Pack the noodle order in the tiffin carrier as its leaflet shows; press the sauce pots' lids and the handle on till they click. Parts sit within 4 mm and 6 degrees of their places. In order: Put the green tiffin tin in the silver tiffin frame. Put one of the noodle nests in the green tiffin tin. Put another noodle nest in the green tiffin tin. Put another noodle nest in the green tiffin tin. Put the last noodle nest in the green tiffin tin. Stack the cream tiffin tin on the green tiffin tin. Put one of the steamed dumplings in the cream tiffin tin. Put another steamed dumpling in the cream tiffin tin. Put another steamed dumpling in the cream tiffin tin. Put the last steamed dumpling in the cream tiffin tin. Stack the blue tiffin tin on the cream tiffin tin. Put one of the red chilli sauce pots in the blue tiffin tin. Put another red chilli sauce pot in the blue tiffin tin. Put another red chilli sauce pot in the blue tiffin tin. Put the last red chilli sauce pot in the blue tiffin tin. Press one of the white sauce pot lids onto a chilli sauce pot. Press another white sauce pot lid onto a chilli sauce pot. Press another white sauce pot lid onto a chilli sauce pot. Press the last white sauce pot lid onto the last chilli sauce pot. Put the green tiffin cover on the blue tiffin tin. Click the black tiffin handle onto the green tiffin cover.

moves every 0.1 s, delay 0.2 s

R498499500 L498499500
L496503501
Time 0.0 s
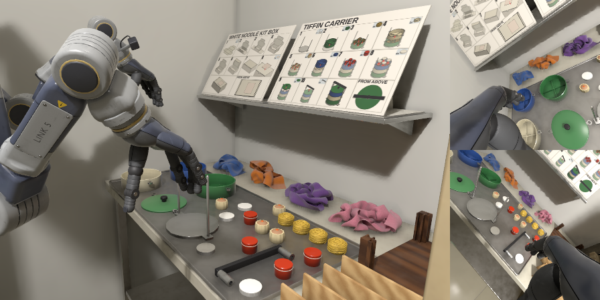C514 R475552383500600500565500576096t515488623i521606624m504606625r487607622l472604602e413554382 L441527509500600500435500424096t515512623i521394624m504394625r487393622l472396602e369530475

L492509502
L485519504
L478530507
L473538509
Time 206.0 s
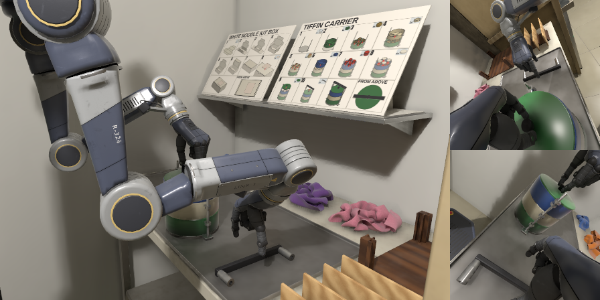C514 R516596425500600500445500584054t515499625i515595626m506543574r490540566l478539560e464554378 L480568473498600503418497557013t516473624i516435626m507455562r490457556l478458551e399555469

Lm500501509r500502506l500501504
Lr500501504l501502504
Lm499500505r500500503l500501504
Lr500500502l501501504
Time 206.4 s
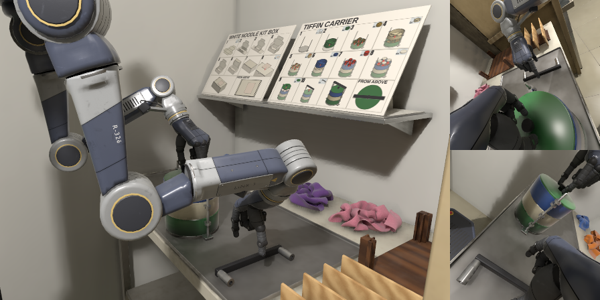C514 R516596425500600500445500584054t515499625i515595626m506543574r490540566l478539560e464554378 L480568473498600503418497557021t516478624i516428626m507457571r490460561l478460555e399555469

Lm500500502r500500502
Lr500500502
Lr500500502
L499496500r500500502
L498491500
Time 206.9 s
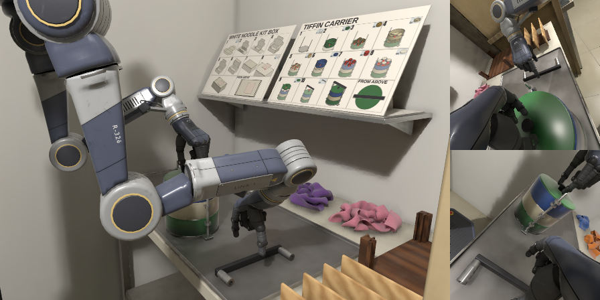C514 R516596425500600500445500584054t515499625i515595626m506543574r490540566l478539560e464554378 L480568473498600503418497557021t515478624i516428626m506457574r490460564l479461559e399555469

L499485506500499500500
L501480515500497500500
L503481528500494499500
L504488541499491499500
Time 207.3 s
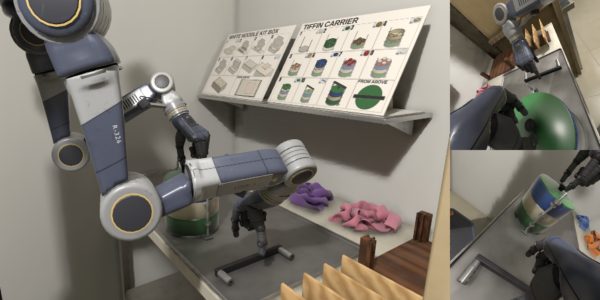C514 R516596425500600500445500584054t515499625i515595626m506543574r490540566l478539560e464554378 L480563475498600503417497556021t516478624i516428626m506457574r490460566l479461559e403555471

L504493549499489500500
L505494551499488499500
L505495550499489499500
L504495548500490499500
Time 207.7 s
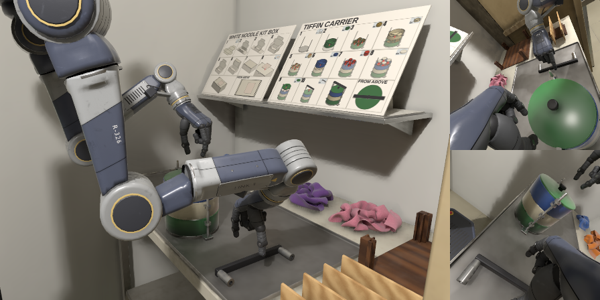C514 R516596425500600500445500584054t515499625i515595626m506543574r490540566l478539560e464554378 L482559491499600502411498546021t516478624i516428626m506457574r490460566l479461559e407553476

L503495539500491499500
L502497526500494499500
L500498514500497500500
hold
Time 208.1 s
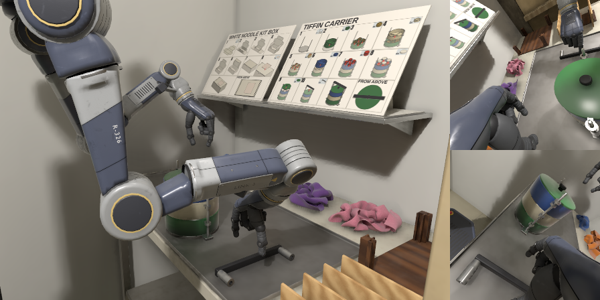C514 R516596425500600500445500584054t515499625i515595626m506543574r490540566l478539560e464554378 L484557511500600500405500531021t516478624i516428626m506457574r490460566l479461559e413550483

hold
L499500499
hold
hold
hold
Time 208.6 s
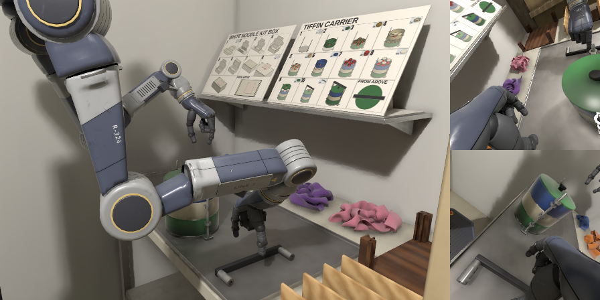C514 R515596425500600500445500584054t515499625i515595626m506543574r490540566l478539560e464554378 L484556515500600500404500529021t516478624i516428626m506457574r490460566l479461559e414549484

Rt500499500i501502500m500500504
Rt500495500i504505500m499505523
Rt500491499i506509499m498528543
Rt501490499i507509499m498552543
Rm499551525
Rm503535506
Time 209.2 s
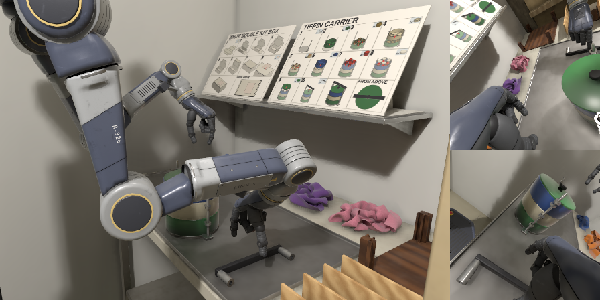C514 R516596425500600500445500584066t514494624i519600625m505550601r490540566l478539560e464554378 L484556515500600500404500529021t516478624i516428626m506457574r490460566l479461559e414549484

Ri501501500m502516500
hold
hold
hold
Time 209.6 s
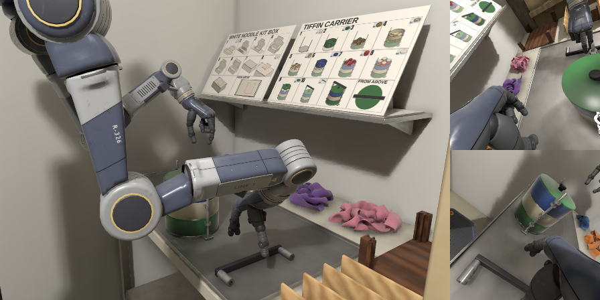C514 R516596425500600500445500584096t516488623i523605624m506605625r490540566l478539560e464554378 L484556515500600500404500529021t516478624i516428626m506457574r490460566l479461559e414549484

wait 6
Rt499506502i500495501m500498500
R500500500t499517502i500486501m500489500
R501500501i500486501m500488500
R501501501t500511500i500489500m500488500
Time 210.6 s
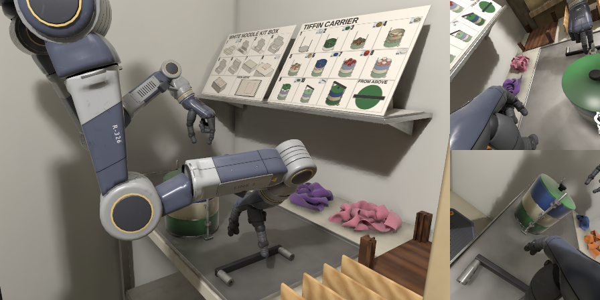C514 R516596425500600500445500584096t515491624i523602625m506604625r490540566l478539560e464554378 L484556515500600500404500529021t516478624i516428626m506457574r490460566l479461559e414549484

R501501501t500508499i500489500m500488500
R501501501t500511500i500489500m500488500
R501501501t500512500i500489500m500488500
R500501501t500511500i500488500m500488500
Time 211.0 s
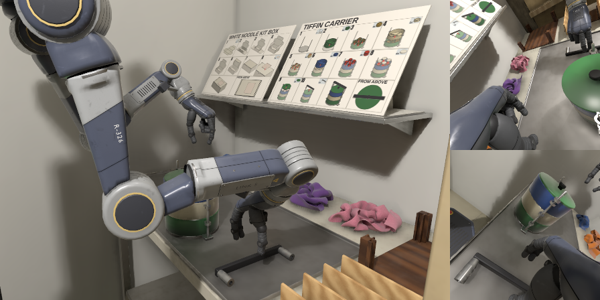C514 R516596426500600500445500584063t515508624i523585626m506587625r490540566l478539560e464554378 L484556515500600500404500529021t516478624i516428626m506457574r490460566l479461559e414549484

R500501500t500509500i500490500m500488500
R499502500t500502500i500494500m500495500
R499502500t500503500i500497500m501496500
R499502499t500501500m500499500
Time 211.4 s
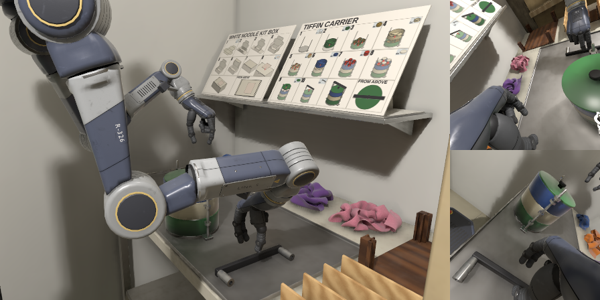C514 R517597426500600500445500584035t515521625i523571626m506572625r490540566l478539560e465554378 L484556515500600500404500529021t516478624i516428626m506457574r490460566l479461559e414549484

R499502499t501506499i500497499m500496499r500500498l501500499
R499503500t500502500i500499500m500499500r501500500l501500500
R499503500i500501500r500500501
R499502499r500500501
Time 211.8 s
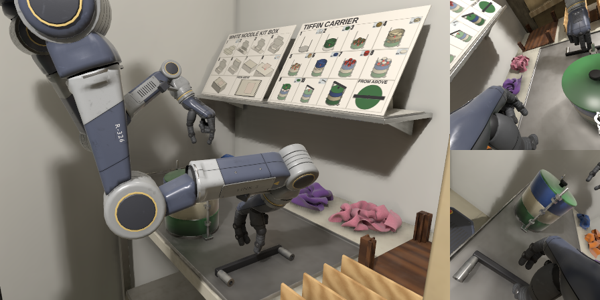C514 R517598426500600500445500584029t515524624i523568625m506569625r490540565l479539559e465554378 L484556515500600500404500529021t516478624i516428626m506457574r490460566l479461559e414549484

R499502499
R499502500
R499503500
R499504499
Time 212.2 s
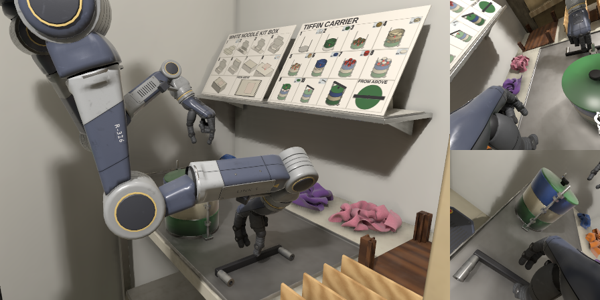C514 R517600426500600500445500584030t515524625i523569625m506569625r490540566l479539560e465554378 L484556515500600500404500529021t516478624i516428626m506457574r490460566l479461559e414549484

R499509499
R500514500
R500513500
R499509500
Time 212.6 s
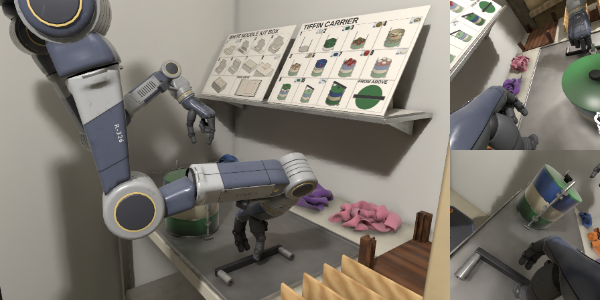C514 R517603426500600500445500584030t515524625i523569625m506569625r490540566l479539560e465554378 L484556515500600500404500529021t516478624i516428626m506457574r490460566l479461559e414549484

R499504499
R499501499
hold
hold
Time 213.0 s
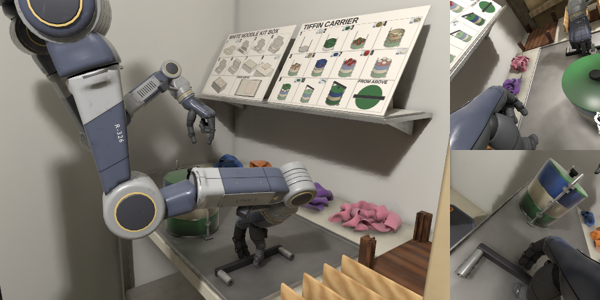C514 R517607426500600500445500584030t515524625i523569625m506569625r490540566l479539560e465554378 L484556515500600500404500529021t516478624i516428626m506457574r490460566l479461559e414549484

R499500500t500505500i500496500m500496500
Rt500506500i500495500m500495500
R499500500t500506500i500495500m500495500
Rt500505500i500495500m500495500
Rt500505500i500495500m500495500
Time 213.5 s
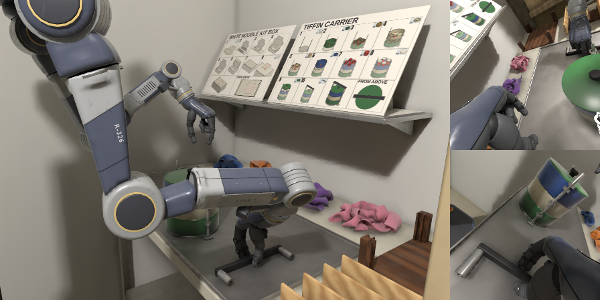C514 R517607426500600500445500584022t515529625i523565625m506565625r490540566l479539560e465554378 L484556515500600500404500529021t516478624i516428626m506457574r490460566l479461559e414549484

Rt500505500i500495500m500495500
Rt500505500i500495500m500494500
Rt500506500i500494500m500494500
Rt500502499i500499499m500499499
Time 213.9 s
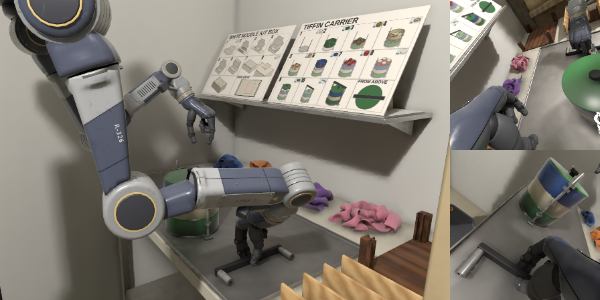C514 R517607426500600500445500584010t515534625i524559626m506559626r490540566l479539560e465554378 L484556515500600500404500529021t516478624i516428626m506457574r490460566l479461559e414549484

Rt500507498i499497499m500497498r500500499l500500499
Rt501513495i499496498m500495497r500500497l500500498
Rt501515495i499494498m499494497l501500497
Rr500500497
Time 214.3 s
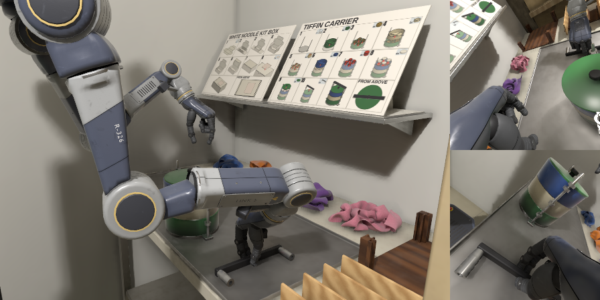C514 R517607426500600500445500584008t515534625i524558626m507558626r490540565l479539559e465554378 L484556515500600500404500529021t516478624i516428626m506457574r490460566l479461559e414549484

Ri499493498m499493497r500500497l501501497
R499497500r500500497
R499493500500501499500r500500497l500500498
R500487501501504499500r500500497l500500498
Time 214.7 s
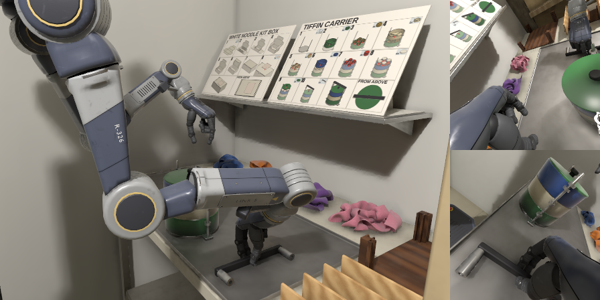C514 R517607426500600500445500584007t515536624i524558626m506558625r490540561l479540555e465554378 L484556515500600500404500529021t516478624i516428626m506457574r490460566l479461559e414549484

R500483502503507499500
R500480504504510499500r500501498l500501498
R499478506505514498500
R500478508506516497500
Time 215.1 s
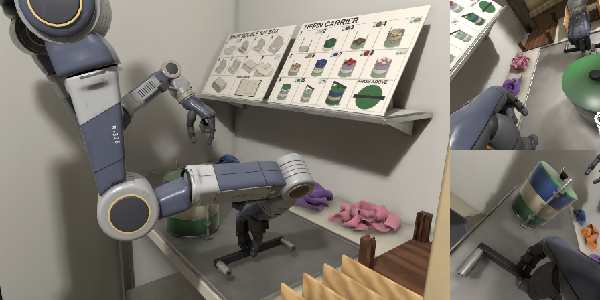C514 R517601427501600503452498588007t515536624i524558626m506558625r491540558l479540553e463554378 L484556515500600500404500529021t516478624i516428626m506457574r490460566l479461559e414549484

R500479508506516498500r499501499l500501499
R500479507506517498500
R500479507506517497500
R500479508506517497500r500501499
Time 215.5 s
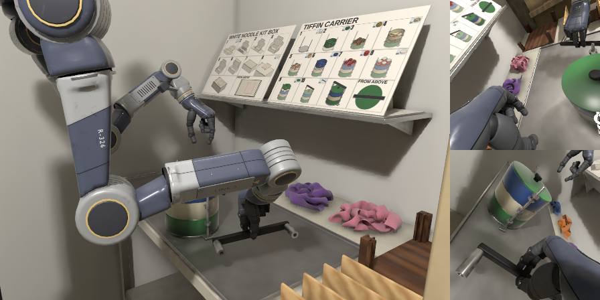C514 R518591431507599511478490597007t515536624i524558626m506558625r490541557l479541551e453556377 L484556515500600500404500529021t516478624i516428626m506457574r490460566l479461559e414549484

R500479508506517498500
R499479508507517498500
R499480508507517497500
R500480508506517497500
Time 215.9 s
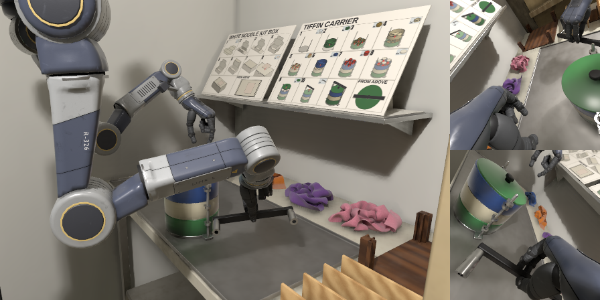C514 R518582435514598517500483599007t515536624i524558626m506558625r490542556l478541551e447556376 L484556515500600500404500529021t516478624i516428626m506457574r490460566l479461559e414549484

R500479508506517497500
R500479508506516497500
R499479508506516497500
R499480507506517497500
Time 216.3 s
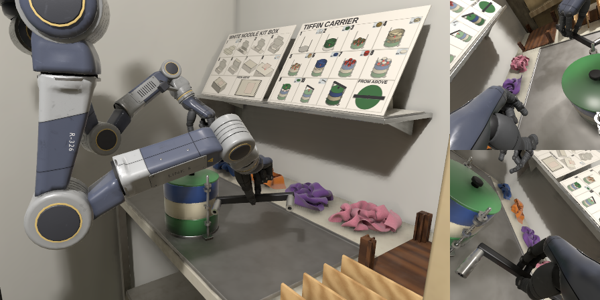C514 R519572439524595522528472592007t515536624i524558626m506558625r490542556l478541551e436555373 L484556515500600500404500529021t516478624i516428626m506457574r490460566l479461559e414549484

R499480508506517498500
R500479508506517498500
R500479508506517497500
R500479509506517497500i498492497r500501499
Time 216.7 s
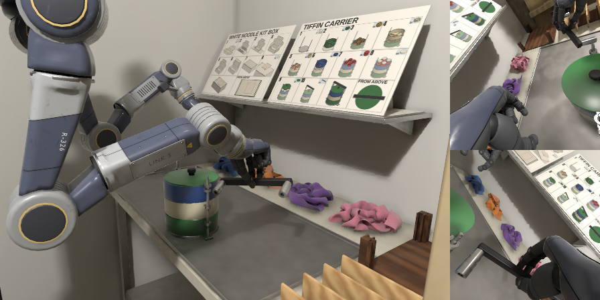C514 R519564443532592523547464581007t515536624i524558626m506558625r490542556l478541551e432555371 L484556515500600500404500529021t516478624i516428626m506457574r490460566l479461559e414549484

R499480509507517497500
R498481508507517497500
R496483508506517498500
R492487509506518498500
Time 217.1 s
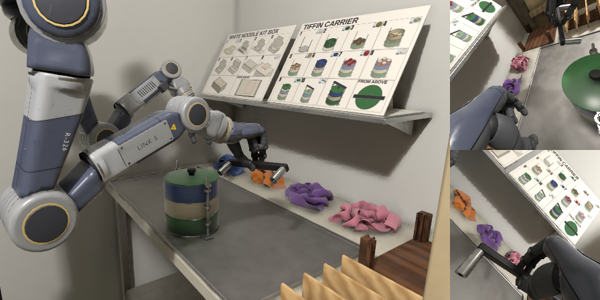C514 R520554447543588522566453560007t515535625i523558625m506558625r490543556l478541551e432554369 L484556515500600500404500529021t516478624i516428626m506457574r490460566l479461559e414549484

R488491510506518497500
R484495510506517497500
R481498510506517497500
R480499510507514495500
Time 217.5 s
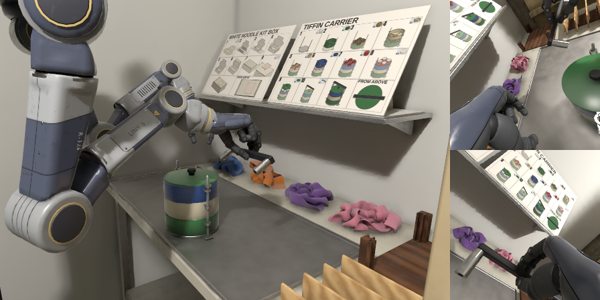C514 R516550451550585518576447539007t515535625i523558625m506558625r490543556l478541551e436555369 L484556515500600500404500529021t516478624i516428626m506457574r490460566l479461559e414549484

R480500509507509492500
R479501508507502489500
R478501508507497486500e475496488
R478501508507495484500
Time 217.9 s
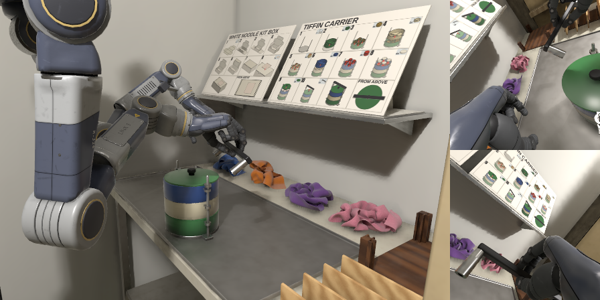C514 R508550456561577517575437520007t515535625i523558625m506558625r490543556l478541551e442556370 L484557515500600500404500529021t516478624i516428626m506457574r490460566l479461559e414549484

R478501509507494484500
R479502509507493484500
R480503509507494484500
R479503509507494484500
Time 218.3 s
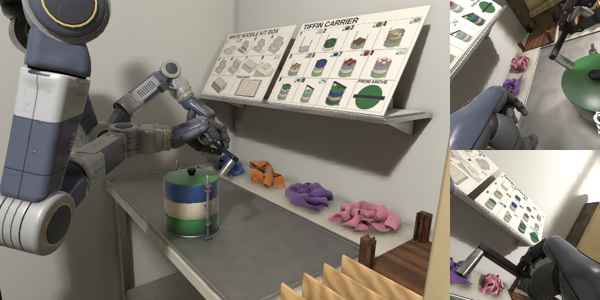C514 R498550461575559530556419517007t515535625i523557625m506558625r490543556l478541551e432554364 L484556515500600500404500529021t516478624i516428626m506457574r490460566l479461559e414549484

R480501509507494484500
R480501509507494484500
R479502509507494484500
R480502509507495484500
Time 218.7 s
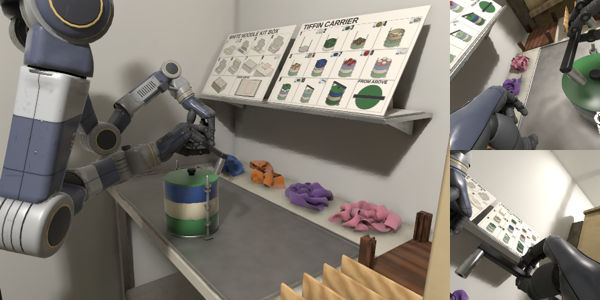C514 R490550466583535543533406512007t515535625i523557625m506558625r490543556l478541551e433553361 L484556515500600500404500529021t516478624i516428626m506457574r490460566l479461559e414549484

R481502509507495485500
R484503507506495487500
R488504505504496490500
R492504503503497493500
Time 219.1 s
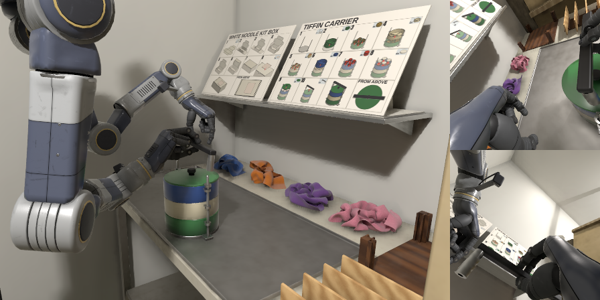C514 R481551470585510552509400504007t515535625i523557625m506558625r490543556l478541551e440555365 L484556515500600500404500529021t516478624i516428626m506457574r490460566l479461559e414549484

R495503502
R497501500500500499500
R499500499
hold
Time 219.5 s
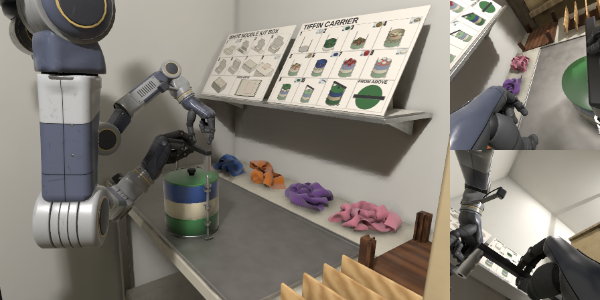C514 R478552472583500555500400500007t515535625i523557625m506558625r490543556l478541551e445556369 L484556515500600500404500529021t516478624i516428626m506457574r490460566l479461559e414549484

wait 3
R500499499
hold
hold
R499502499501499500500
R499504499
R499505499500499499500
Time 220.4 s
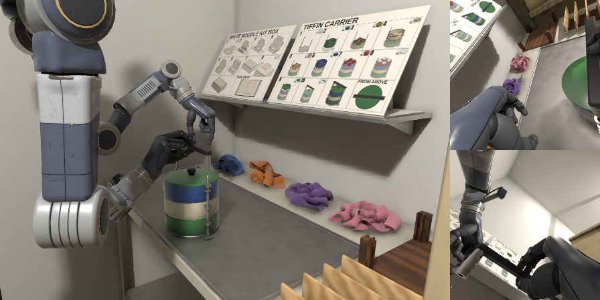C514 R478552472583500555500400501007t515535625i523557625m506558625r490543556l478541551e445556369 L484556515500600500404500529021t516478624i516428626m506457574r490460566l479461559e414549484

R499507499500498499500
R500507498
R500506499
R499505499
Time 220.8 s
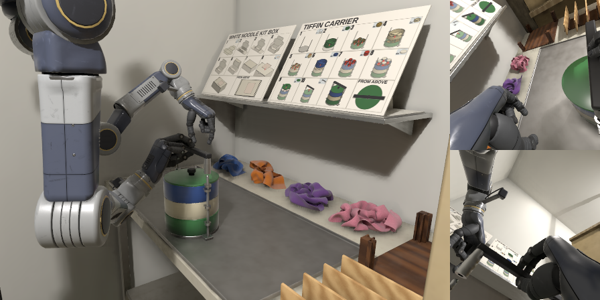C514 R478554472582499557499400500007t515535625i523557625m506558625r490543556l478541551e445556370 L484556515500600500404500529021t516478624i516428626m506457574r490460566l479461559e414549484

R499504499
hold
hold
hold
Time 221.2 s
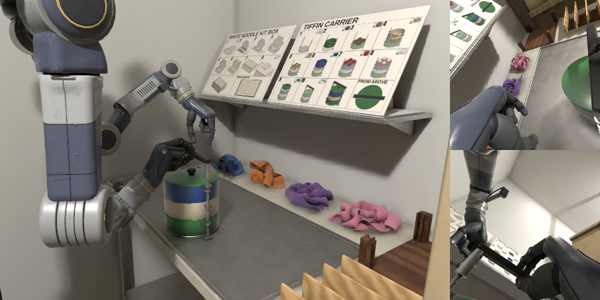C514 R478557472582499557499400500007t515535625i523557625m506558625r490543556l478541551e447556371 L484556515500600500404500529021t516478624i516428626m506457574r490460566l479461559e414549484

R500503499
R500507499500500499500
R499508499
R499508499501500499500
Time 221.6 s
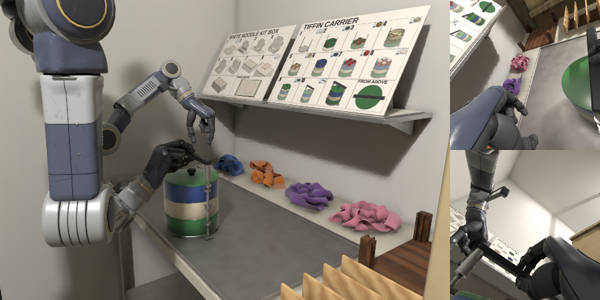C514 R478558472582499557499400500007t515535625i523557625m506558625r490543556l478541551e447556371 L484556515500600500404500529021t516478624i516428626m506457574r490460566l479461559e414549484

R499507499
R500505499500500500500
R500505499
R499505499
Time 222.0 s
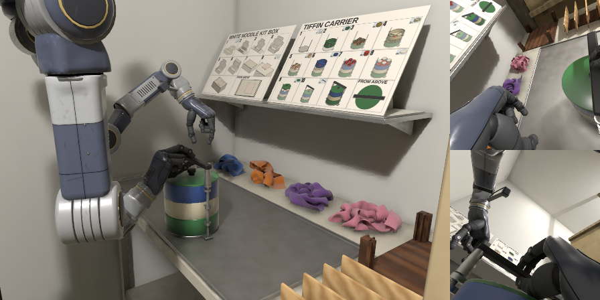C514 R478561472582497557497400498007t515536624i523558626m506558625r490543556l478541551e450556374 L484556515500600500404500529021t516478624i516428626m506457574r490460566l479461559e414549484

hold
R500504498
Rt501511496i499490496
hold
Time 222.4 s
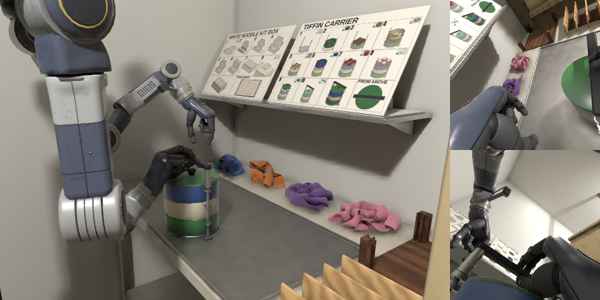C514 R478562472582497557497400498007t515537624i523559626m506559626r490543556l478541551e451556375 L484557515500600500404500529021t516478624i516428626m506457574r490460566l479461559e414549484

R499503498 L500499499
R499501499
R499498499
R499496498
R499495498
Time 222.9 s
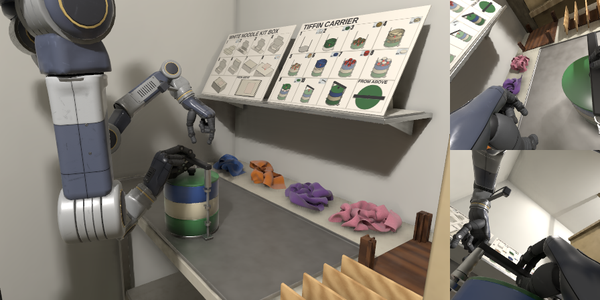C514 R478562472582497557498400499007t515537624i524559625m506559626r490543556l478541551e451556375 L484557515500600500404500529021t516478624i516428626m506457574r490460566l479461559e414549484

hold
R499497498
Ri499494498m500496498
hold
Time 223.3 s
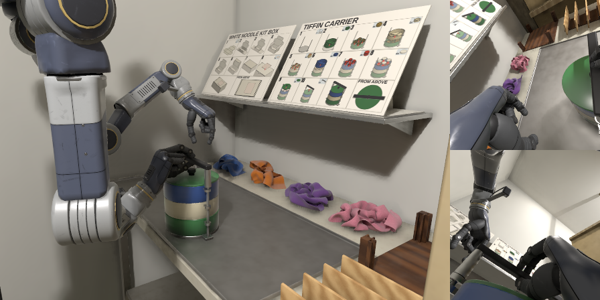C514 R478561472582498557498400499007t515533625i524556625m506556625r490543556l478541551e449556373 L484556515500600500404500529021t516478624i516428626m506457574r490460566l479461559e414549484

Rt501512497i499496499m500497499
R499500499t500504499i499499500m500499500
R498501498t500499500i500501500m500501500
R496501496t500498500i500502500m500502500
R491500493t500497500i500503500m500503500
R484495488i500503500m500503500
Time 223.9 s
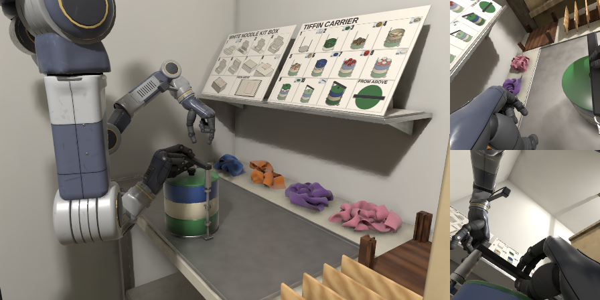C514 R477561472582497557498400499010t515532625i524557625m506557625r490543556l478541551e449556373 L484556515500600500404500529021t516478624i516428626m506457574r490460566l479461559e414549484

R478489484m500504500r500499502l500499502
R474486481t500500499i500502500r500498506l501497503
R471485479i500502500r500498506l500498505
R470490479t500501500r500497504e480494480
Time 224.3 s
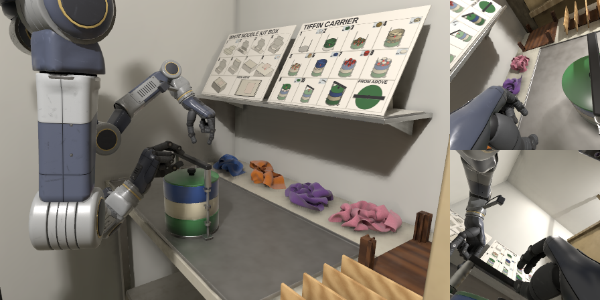C514 R470558466582498557498400499016t515530625i524560625m506561625r490542557l478541552e444556368 L484556515500600500404500529021t516478624i516428626m506457574r490460566l479461559e414549484

R472497480r500500504l500500502
R480500485i500501500l501500502
R487501491r500501503
R494500495l500500502
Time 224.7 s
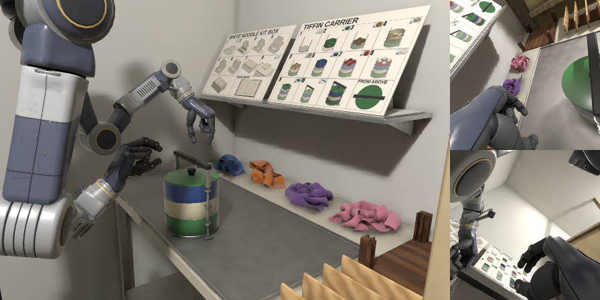C514 R457555457582498557498400499017t515530625i524562625m506562625r490540564l479539557e435553358 L484556515500600500404500529021t516478624i516428626m506457574r490460566l479461559e414549484

R498500498l500500502
hold
hold
hold
